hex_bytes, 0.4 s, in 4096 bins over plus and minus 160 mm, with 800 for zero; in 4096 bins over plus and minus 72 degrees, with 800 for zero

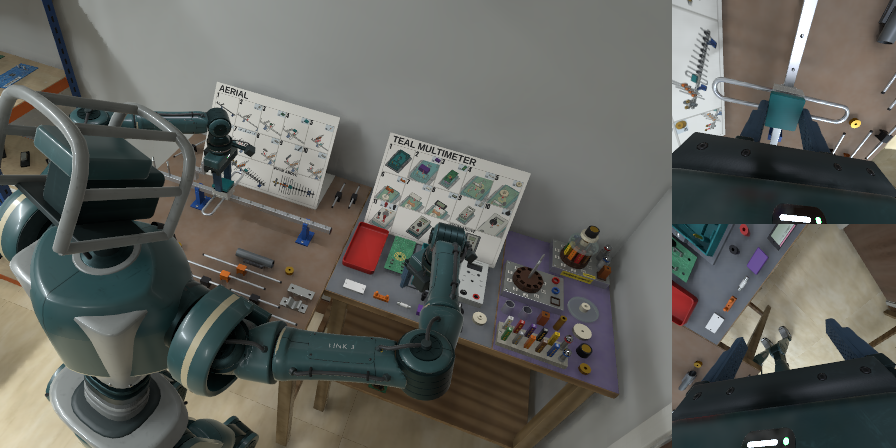R 298 874 640, 0 100 0, 59 0 -81, 110. L -232 937 1066, 0 100 0, -33 1 -94, 43. Base. Camera 1056, 8 71 70, 99 -11 0

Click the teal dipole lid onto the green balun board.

8008008008008008000007F980987B800800800B4F800800800
